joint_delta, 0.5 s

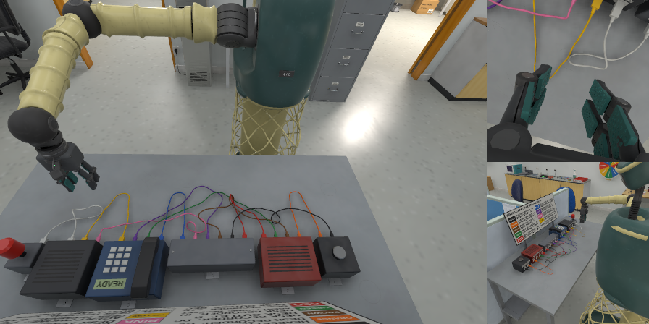R joints 134 85 37 97 -88 -81 4, 611 -698 990, 0 0 -100, 10 -99 0, 53. Torso joints 729. Base. Camera 1024 -234 1593, -64 7 -77, 3 100 6

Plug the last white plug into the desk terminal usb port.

R546577535591455403519505 T503 B500500500
